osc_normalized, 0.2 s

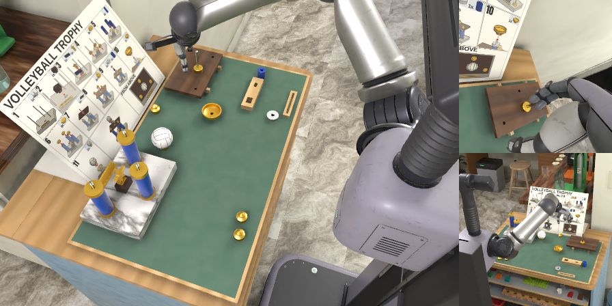R 574 -295 188, -3 5 -100, 54 -84 -6, 52, tips 12 7 104, 19 71 105, 5 71 105, -9 33 55. Base. Camera 207 372 866, 19 -53 -83, -94 -33 -1

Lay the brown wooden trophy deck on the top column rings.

[0.027, -0.179, -0.034, 0.004, 0.002, -0.206, -0.30, 0.000, 0.000, 0.000, 0.000, 0.000, 0.000, 0.000, 0.000, 0.000, 0.000, 0.000, 0.000, 0.000, 0.000, 0.000]
